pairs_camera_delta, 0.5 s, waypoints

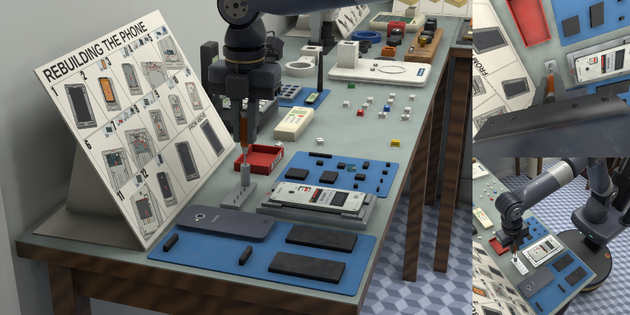R 15 -38 1203, 1 92 40, 94 13 -32, 13. Base. Camera 537, -2 -92 -39

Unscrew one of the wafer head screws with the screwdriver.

position x=+27 y=-28 z=-26 rotation rx=+0.0 ry=+31.0 rz=+12.8 grip=-13 | base forward=+0 left=+0 turn_left=+0.0
